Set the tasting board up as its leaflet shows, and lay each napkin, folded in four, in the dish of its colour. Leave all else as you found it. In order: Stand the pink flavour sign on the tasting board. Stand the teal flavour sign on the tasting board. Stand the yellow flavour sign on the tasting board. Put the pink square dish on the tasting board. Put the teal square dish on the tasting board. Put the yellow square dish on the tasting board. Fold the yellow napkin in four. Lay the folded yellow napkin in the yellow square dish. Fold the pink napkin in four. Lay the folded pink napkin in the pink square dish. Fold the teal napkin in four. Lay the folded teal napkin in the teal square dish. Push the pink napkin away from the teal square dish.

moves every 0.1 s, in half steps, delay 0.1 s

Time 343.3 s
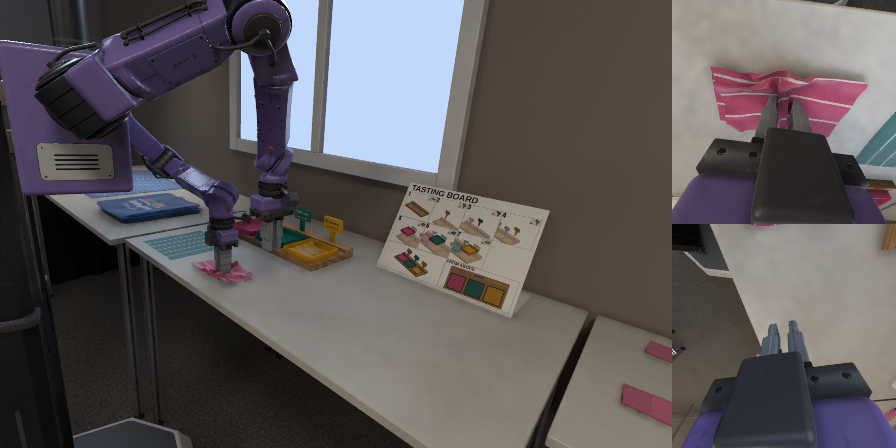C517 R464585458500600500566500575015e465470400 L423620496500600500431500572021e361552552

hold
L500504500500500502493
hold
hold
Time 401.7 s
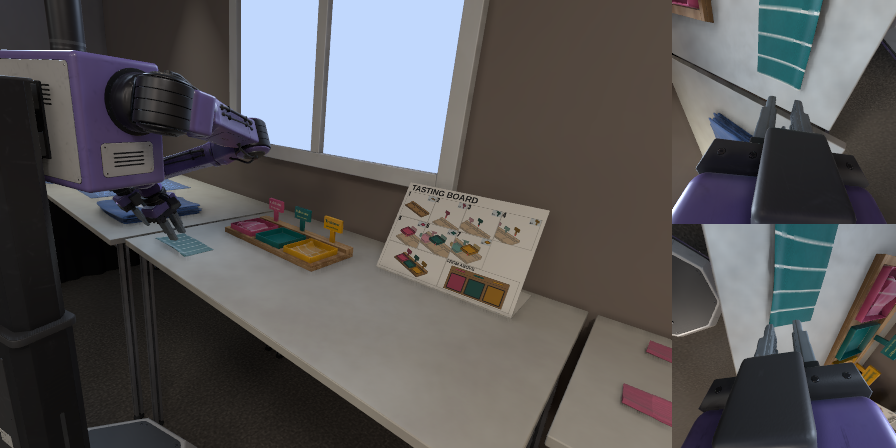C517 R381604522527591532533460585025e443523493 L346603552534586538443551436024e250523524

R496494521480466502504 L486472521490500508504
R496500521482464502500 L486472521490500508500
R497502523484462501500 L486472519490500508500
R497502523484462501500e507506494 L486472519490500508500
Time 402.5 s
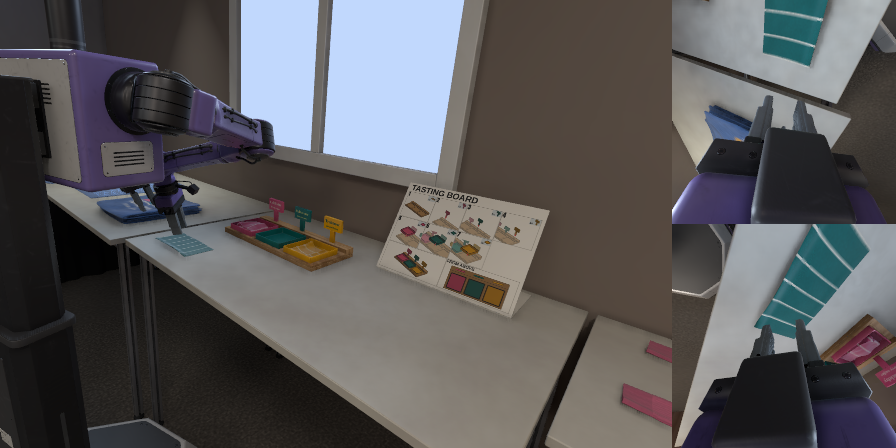C517 R379603529514597520493481598033e447524492 L341594559525593527438536430032e250517525

R496500521484462501505e496508501 L487478523491500508504
R496502521484462501500 L487478525491500508500
R497502523486462503500 L487478527491500508500
R495504524486460503500 L487478527491500508500
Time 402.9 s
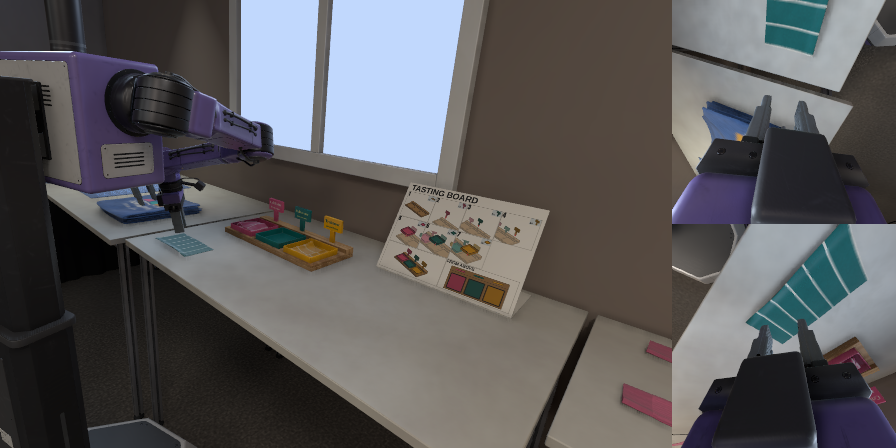C517 R379603532510599513473490596038e446525492 L339590563521595523437531429036e250517526

R495506526489460504504 L488478529491500508504
R493510526489460504500e485518499 L487478527493500508500
R494512528491460506500e485522497 L489480527493500506500
R492514528491460506500e481522498 L489480527493500506500
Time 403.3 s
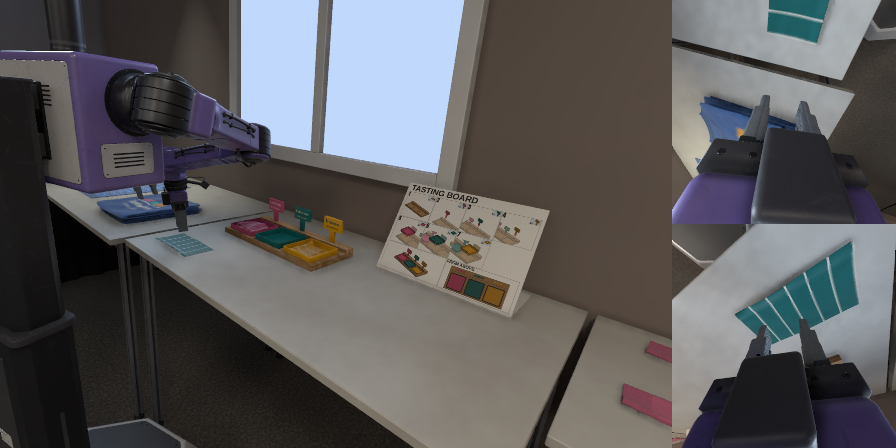C517 R378604537505600507449497586042e444527492 L336586568516597517435523427040e251517528

R493518526491462506504e480520500 L489480525491500506504
R495528524491466504500e476524501 L487480525493500508500
R496538519493472504500e475526499 L489482523493500508500
R499540513497482503500e481524496 L490484521495500505500
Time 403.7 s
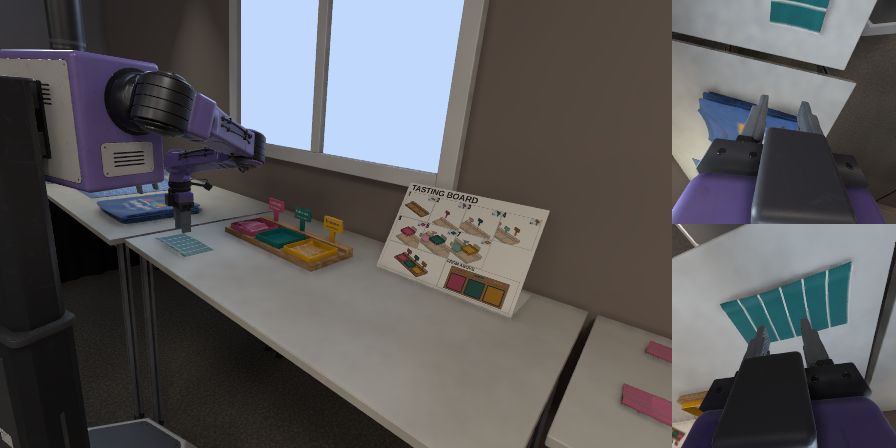C517 R377607542501600501431500572046e440531492 L335583572512598513434518427044e253517529

R499534504 L493488514
R500520502 L495492507498498502500
R500510500
R500502500
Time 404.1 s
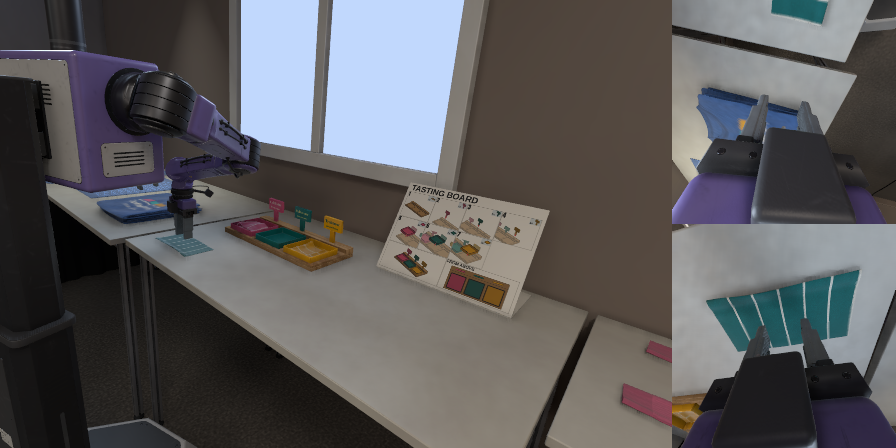C517 R377613544500600499425500567046e438534492 L333581575510599510434514426044e254517530

hold
hold
R500502500
R500504500500500500503
R498512502
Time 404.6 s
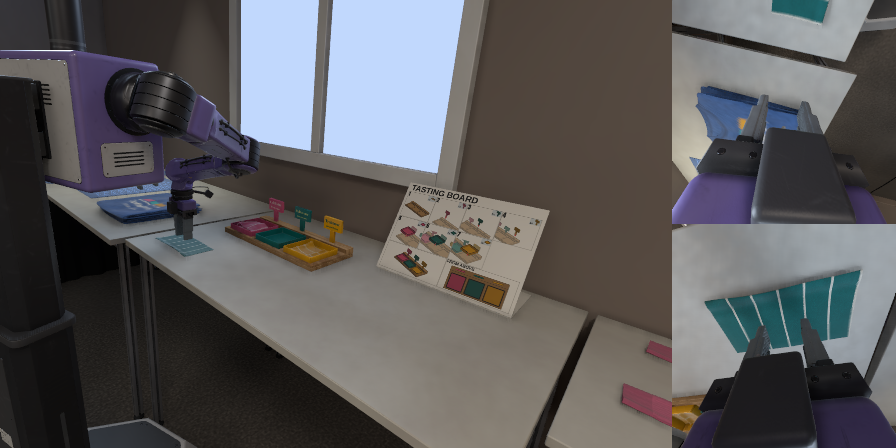C517 R376613544500600500426500567046e438534492 L333580576509599511435514426044e254517531

R498516502
R497520503500500500495
R496520501
R496516501
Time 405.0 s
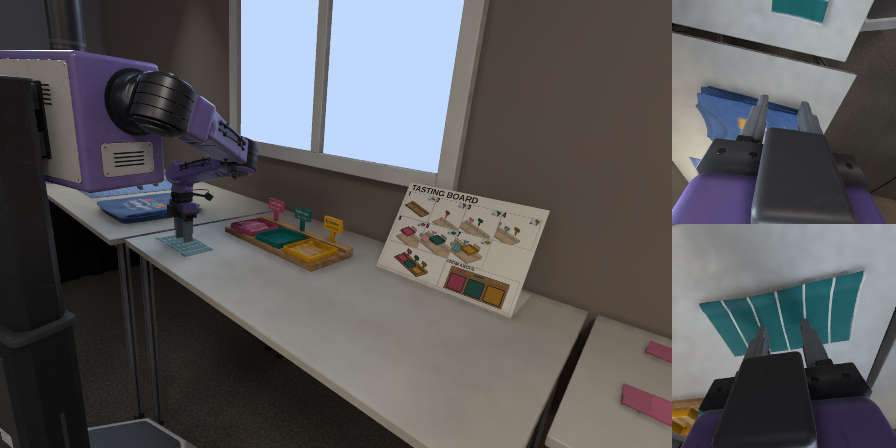C517 R376616544500600500426500567044e436535491 L333580575509599511435514426044e254517531

R496512501
hold
hold
hold
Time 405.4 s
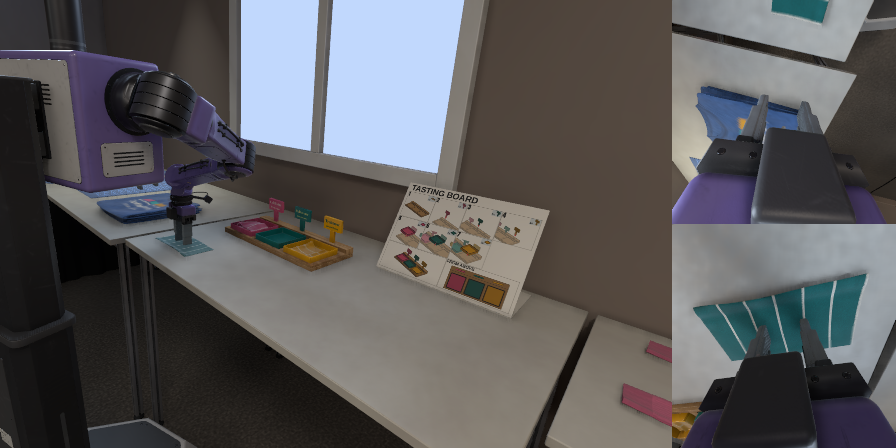C517 R375618544500600500425500567044e435536491 L333580575509599511435514426044e254517531

R500500500
R500502500
R500506500
R500508498
R500510498
R500510498
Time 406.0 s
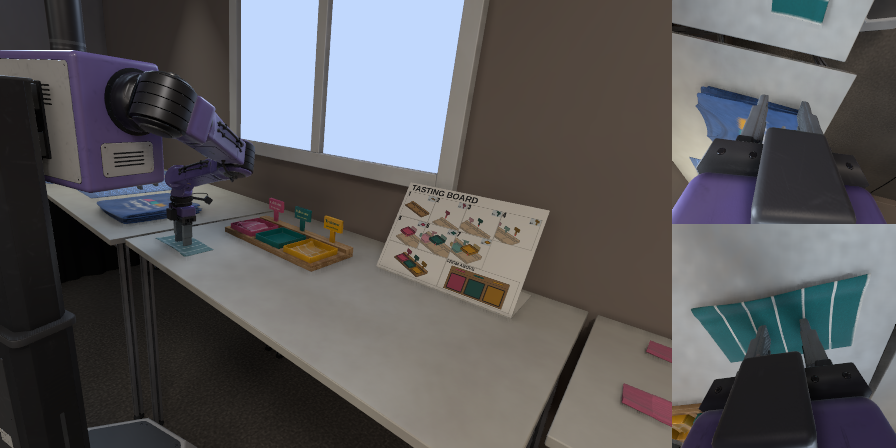C517 R375619544500600500426500567044e434536491 L333580575509599511435514426044e254517531

R500508500
R500508500
hold
hold
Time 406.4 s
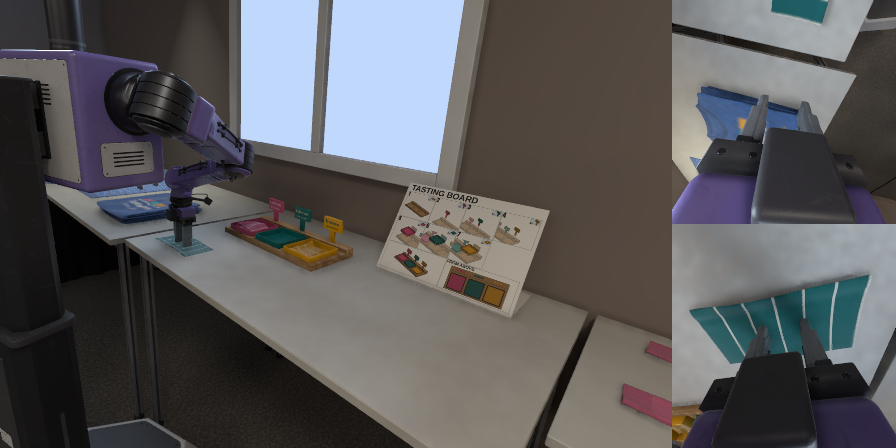C517 R375620544500600500425500567044e434537491 L333580575509599511435514426044e254517531

R502508500500500500490
R502508500500500500490
R502506500e501510496 L500500502
hold
R502506500500500500494
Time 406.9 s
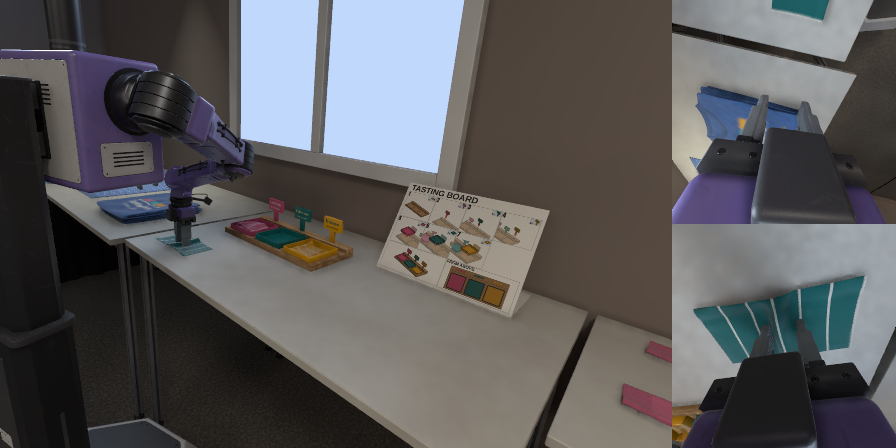C517 R375620544500600500425500567035e434537491 L333580575509599511435514426044e254517531

hold
hold
R502506500500500500492
hold
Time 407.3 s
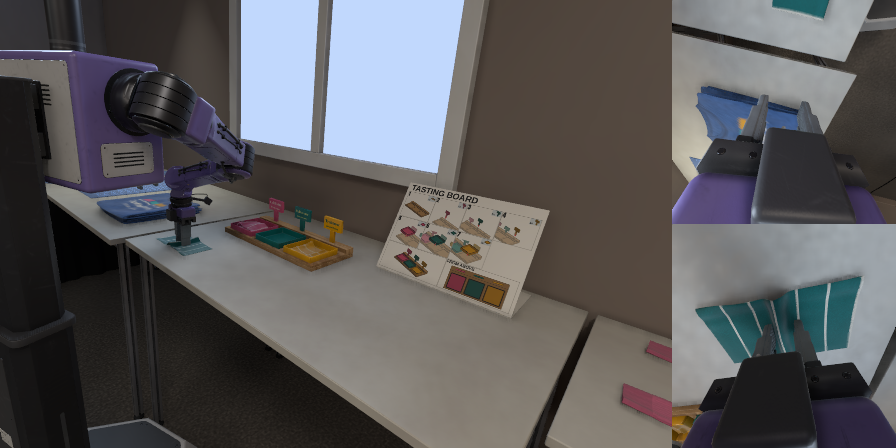C517 R375620544500600500425500567029e434538491 L333580575509599511435514426044e254518531

R502504500500500500493
hold
R502504500500500500494
hold
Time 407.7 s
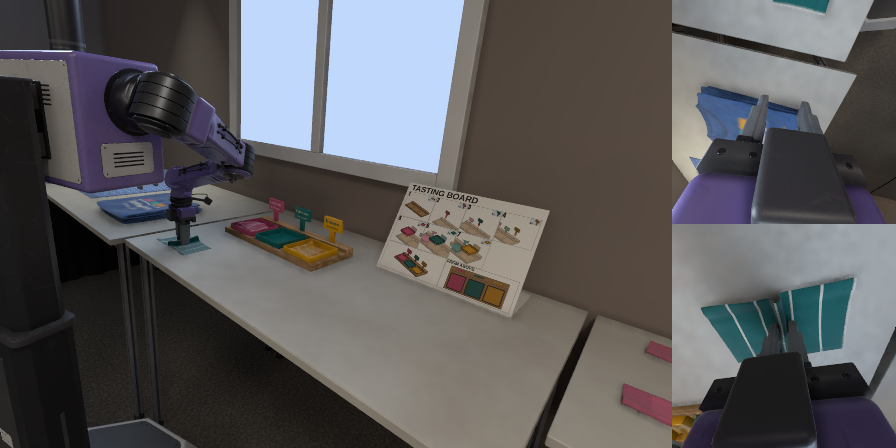C517 R375620544500600500425500567014e434537491 L333580575509599511435514426044e254518531

hold
R500502500
hold
R502502500498500500495
hold
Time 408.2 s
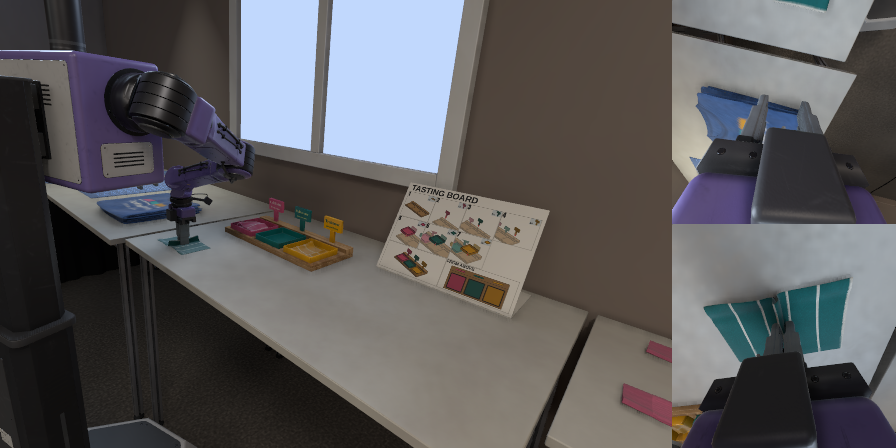C517 R375620544500600500425500567007e434537491 L333580575509599511435514426044e254518531

hold
hold
R500502498
hold
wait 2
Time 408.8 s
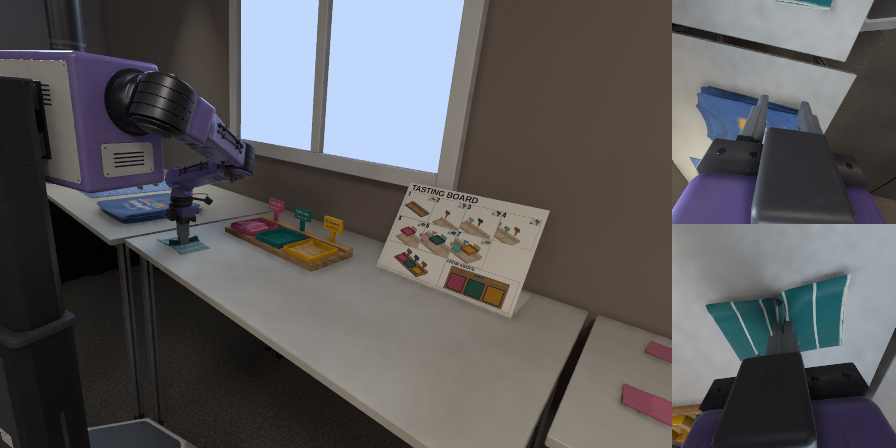C517 R376619544500600500425500567003e434537491 L333580576509599511435514426044e254518531

R500500500
R500494500
R500486500
R500478498
R500470498
R502466500
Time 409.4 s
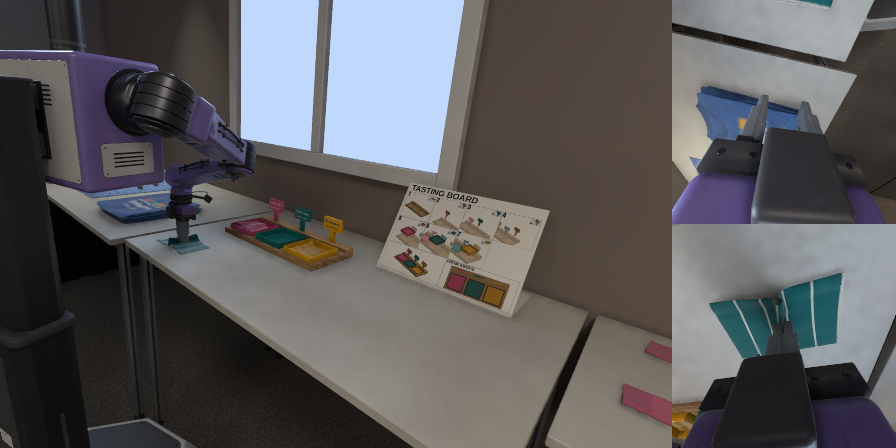C517 R375618544500600500425500566003e435536491 L333580576509599511435514426044e254518531

R502462500
R502464500e511486502
R500464500e511488502
R500468500e509490502
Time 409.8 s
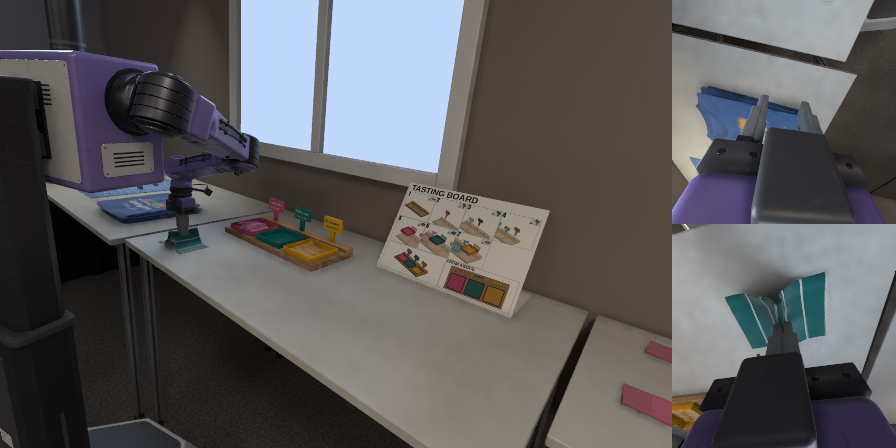C517 R376611544500600500425500567003e437533492 L333580576509599511435514426044e254518531

R500474500
R500482502
hold
hold
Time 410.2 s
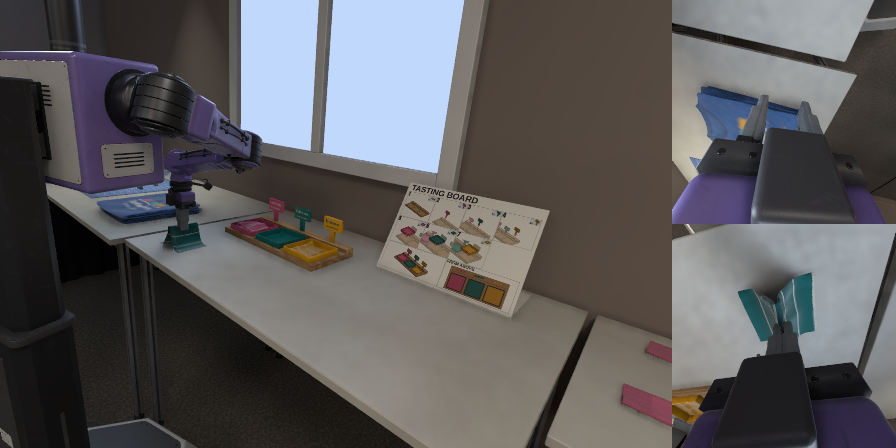C517 R376607544500600500425500567003e438531493 L333580576509599511435514426044e254518531

hold
R500490498
R500478498
R500460500
R505446503502502500500e511474504
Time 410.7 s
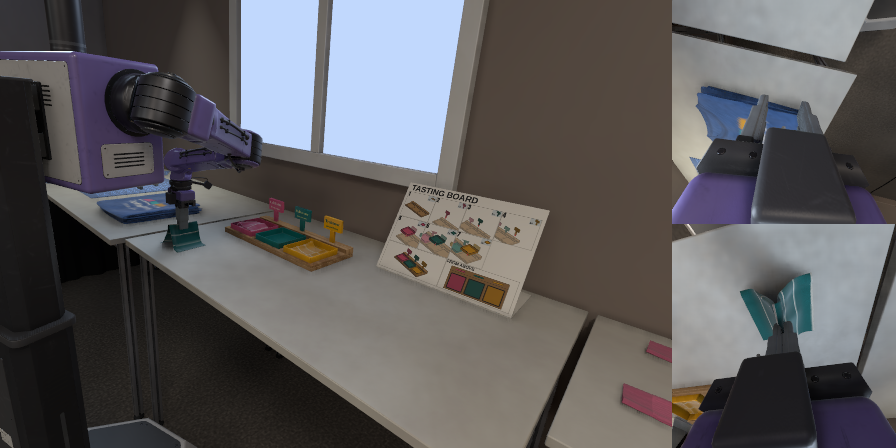C517 R375606544500600500425500567003e439530493 L333580576509599511435514426044e254518531

R511436506502508498500e519468504 Le500504498
R522434508503518497500e525464503
R533440509505526497500e529462502
R539448510507532494500e530462498
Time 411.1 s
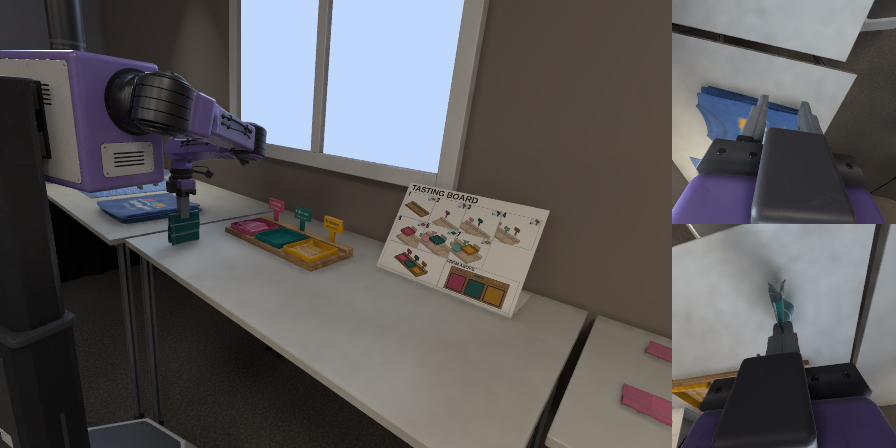C517 R377597545500600501427500568003e442525494 L333580576509599511435514426044e254518531

R541458510507534494500
R543466509507534496500
R548472512507534496500
R552478513508534498500
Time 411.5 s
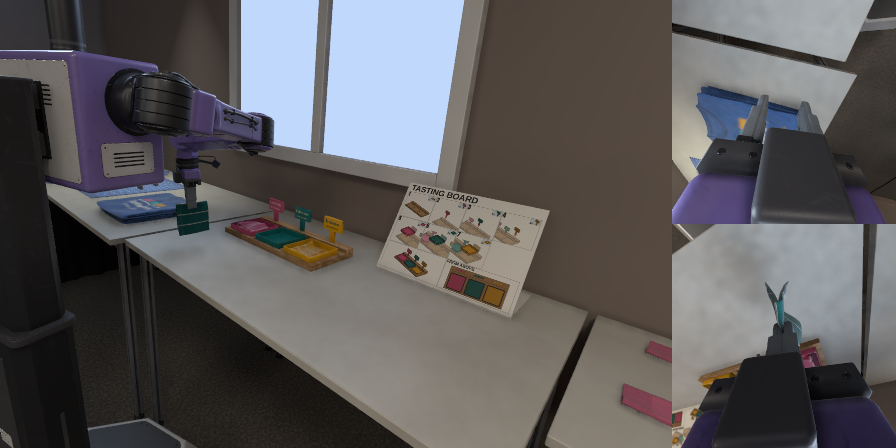C517 R384587546504600505443498582003e447519493 L333580576509599511435514426044e254518531

R558484512508536498500e536484484
R562488511510534498500e539488481
R566490511510534498500e541490479
R567492508512534498500e542490477
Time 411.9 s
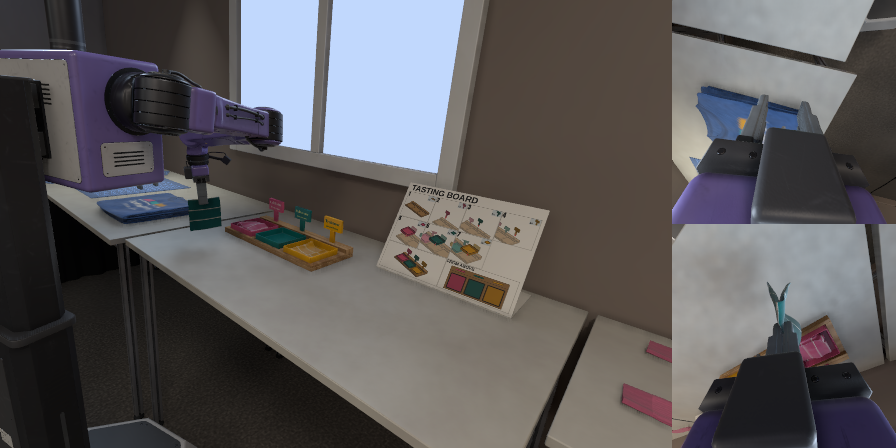C517 R392584548506599508459495591003e453515490 L333580576509599511435514426044e254518531

R567492508512534499500
R567494506512534499500
R567494508510534500500
R570494510510534500500
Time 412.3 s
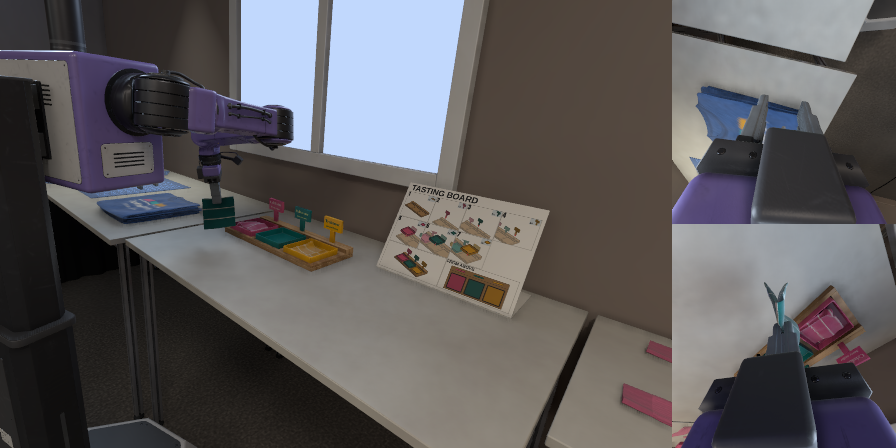C517 R403583550509599514478488597003e460513486 L333580576509599511435514426044e254518531

R570496512510534500500e535496472
R570498512512534499500e533500473
R572498509512534499500e531500473
R573496509512534499500e529494473
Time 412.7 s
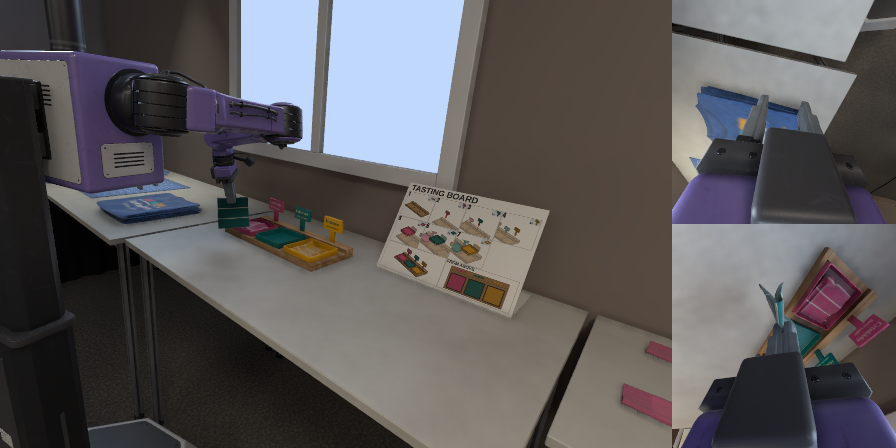C517 R417582551512598518500481598003e466512481 L333580576509599511435514426044e254518531

R571494507510534500500e527494474
R569494508512534499500e525494474
R570496510512534499500e522496477
R573498515514534499500e522496477
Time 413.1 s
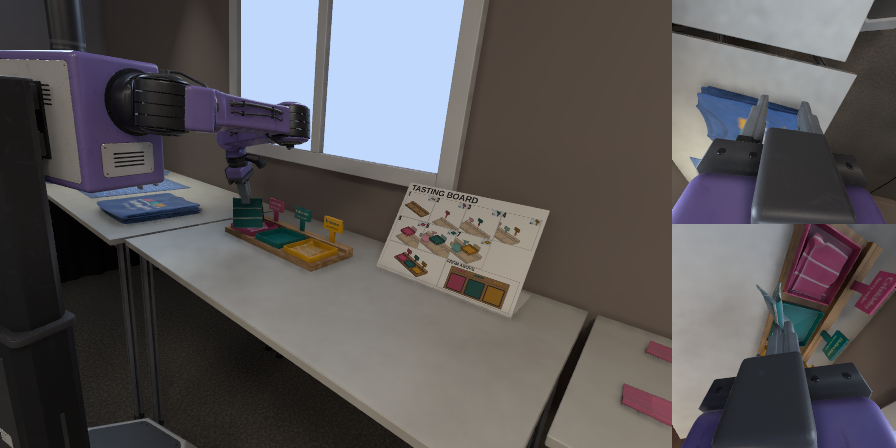C517 R427581552516596522517476595003e471511477 L333580576509599511435514426044e254518531

R574500519514534499500e518500480
R573504525516532499500e515506483
R574506531516528499500e511508485
R575510535518526498500e508510488
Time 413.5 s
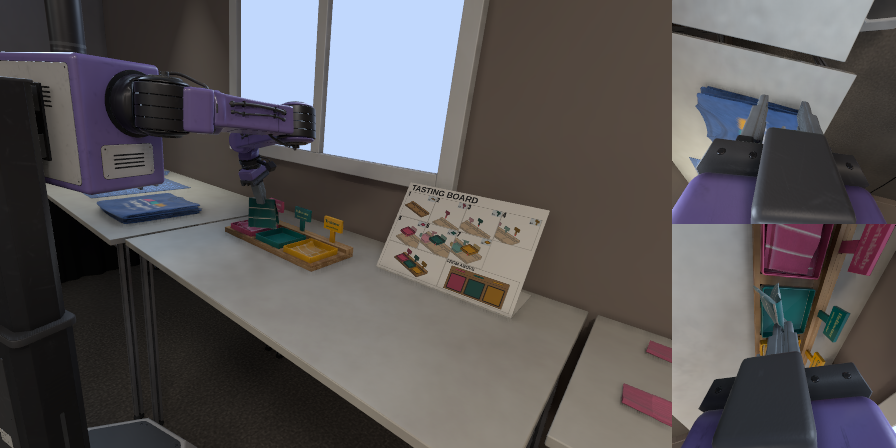C517 R441581555522594526538467586003e474511473 L333580575509599511435514426044e254519531

R573512538518524498500e505512493
R571510538518524498500e503512493
R567510537518522498500
R562508532516520499500
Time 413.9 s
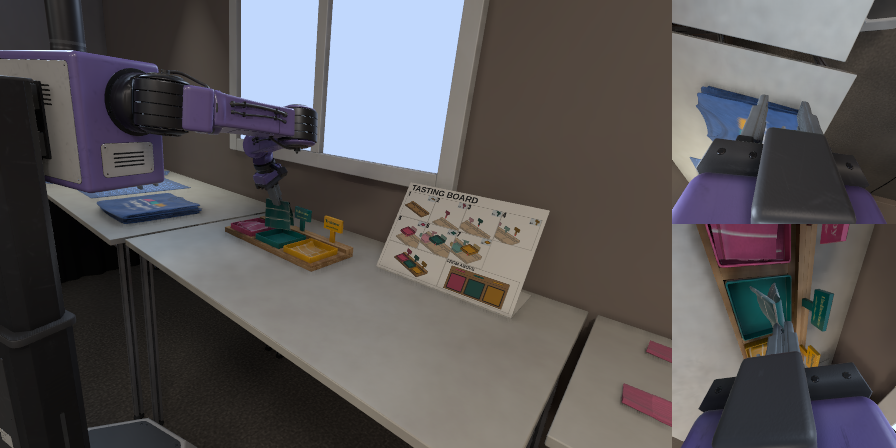C517 R454583562527591532550459576003e475513472 L333580576509599511435514426044e254518531

R549506526514516499500
R532504518510512500500
R517500511
R507500505502504500500
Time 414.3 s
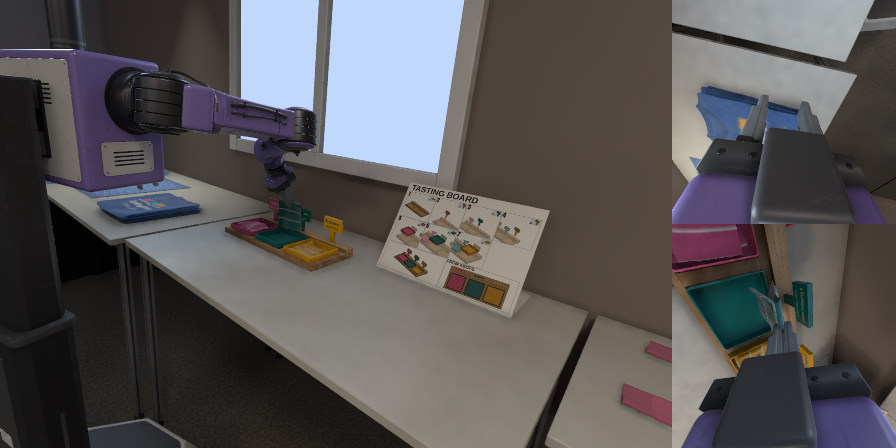C517 R463584566532588536557452567003e475514471 L333580576509599511435514426044e254518531

hold
hold
hold
hold
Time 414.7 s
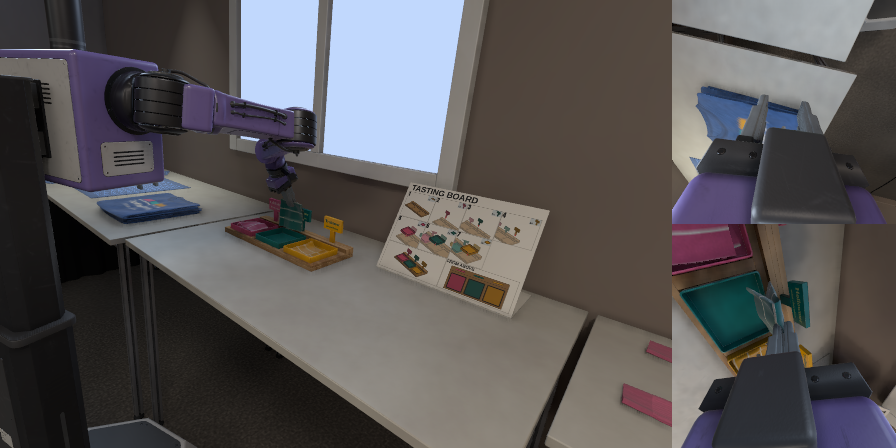C517 R464584567532588536558452565003e475514472 L333580576509599511435514426044e254518531

hold
hold
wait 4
R500502500500502500500
R501506504502504500500
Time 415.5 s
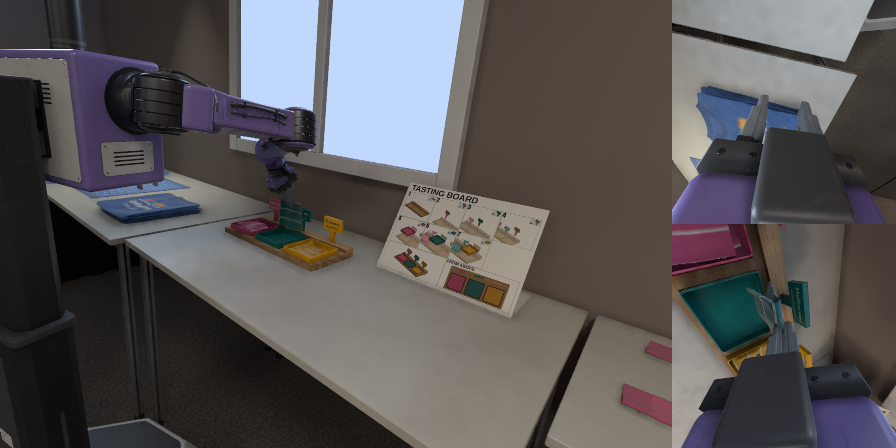C517 R464584567532588536558452565003e475514472 L333580576509599511435514426044e254518531

R504512507502510498500
R506518509503514497500
R508522510503516497500
R508524510503516497500e484518514
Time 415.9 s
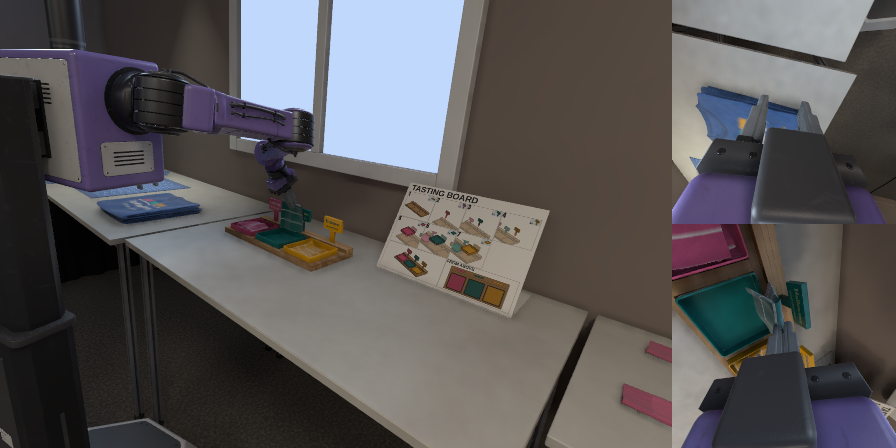C517 R465586568535587535561451562003e474515473 L333580576509599511435514426044e254518531

R508526509503514497500
R505528505
R500532502
R495532497500500500500
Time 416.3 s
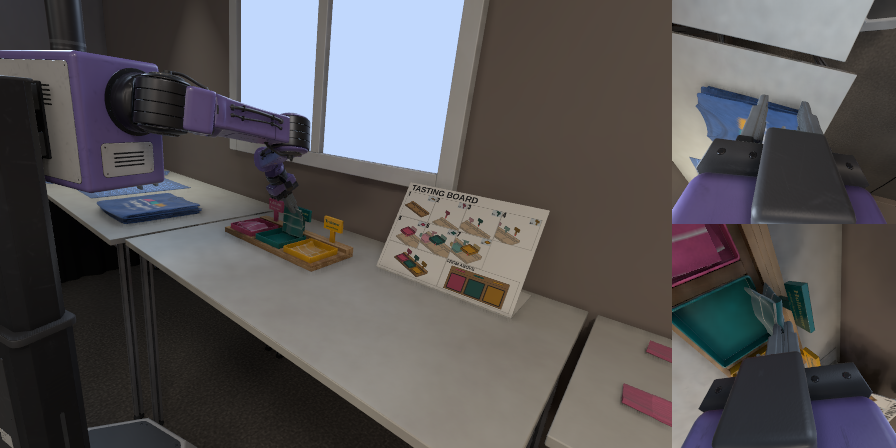C517 R466591569539586534565449556003e471518476 L333580576509599511435514426044e254518531

R490526490498496502500
R484518483497494505500
R481512477495492505500
R479510476493490506500
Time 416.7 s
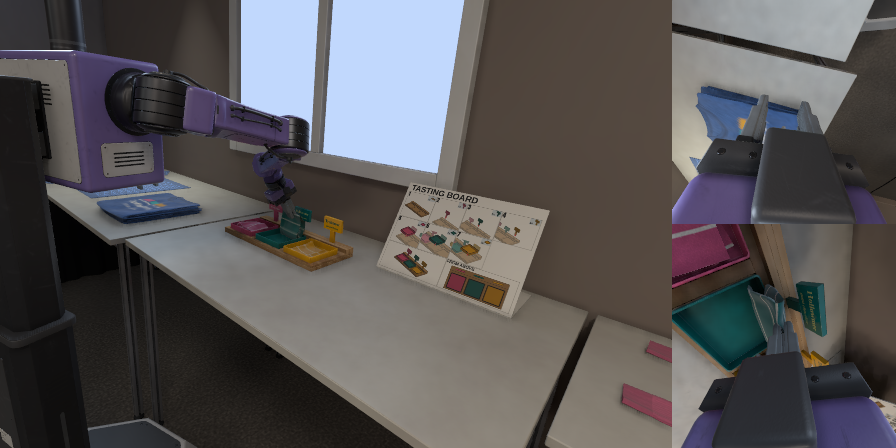C517 R464595568538586534564449557003e471519476 L333580576509599511435514426044e254518531

R480510476493492506500e511506485
R480512474493492508500
R480512474495494507500
R480512474495494505500
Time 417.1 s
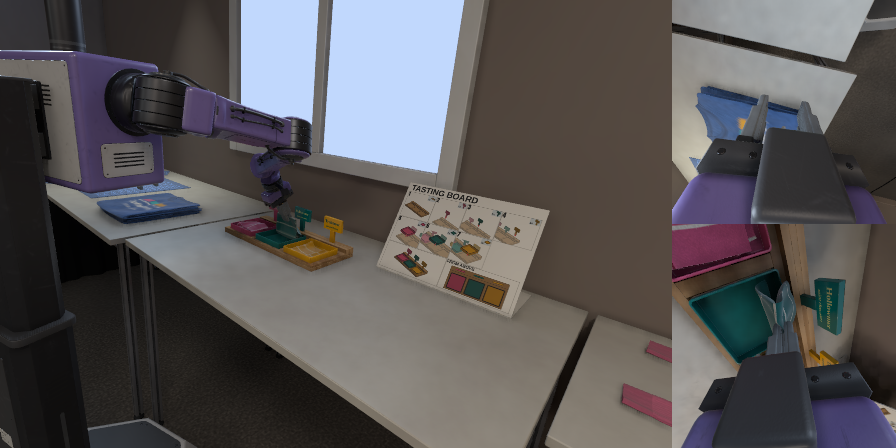C517 R460597564532589532563455563003e472520473 L333580576509599511435514426044e254518531

R480514476495494505500
R481516477493496506500
R482518481493496506500
R482518483493496506500
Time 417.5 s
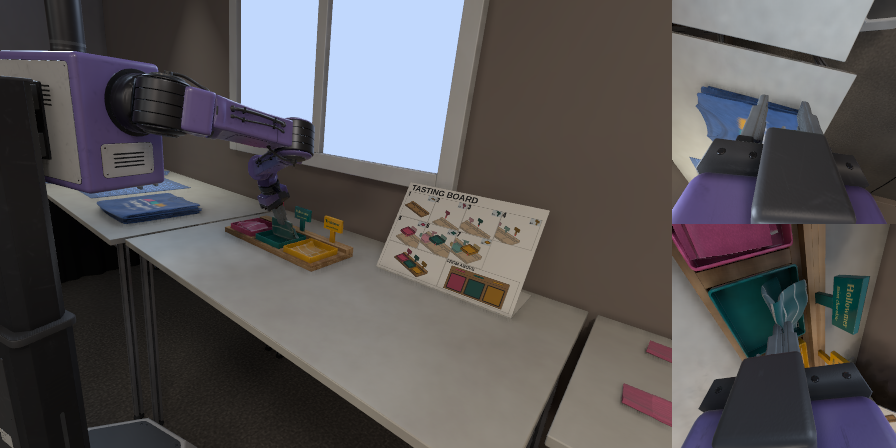C517 R457600560528591530562459566003e474520472 L333580576509599511435514426044e254518531

R487514486495496505500
R492510490497496505500
hold
hold
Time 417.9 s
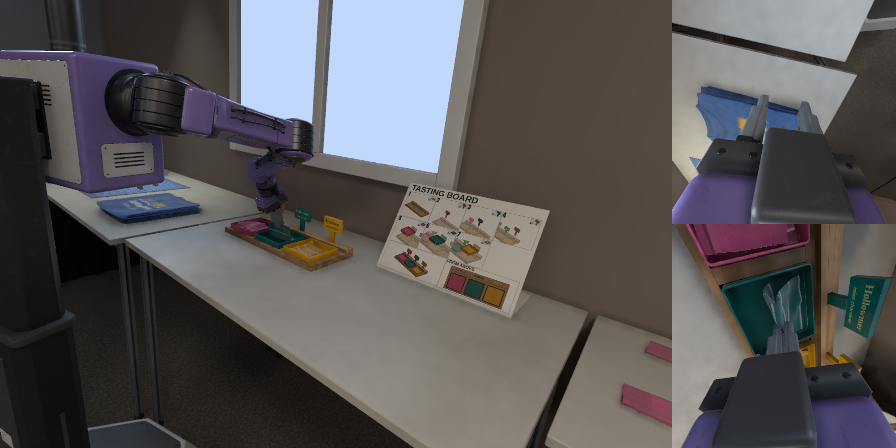C517 R455602557525593528562462569003e474521471 L333580576509599511435514426044e254518531

R498500500
hold
hold
hold
